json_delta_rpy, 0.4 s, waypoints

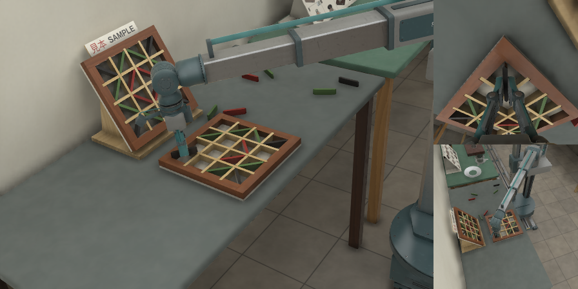R 691 -599 50, -6 7 -100, -71 -71 0, 7. Camera 1592 309 910, -63 -54 -56, -61 79 -9

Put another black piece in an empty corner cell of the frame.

{"arm": {"position": {"x": 1.4, "y": -1.4, "z": -12.0}, "rotation": {"roll": -3.3, "pitch": -2.7, "yaw": 0.5}, "grip": 0.00}}
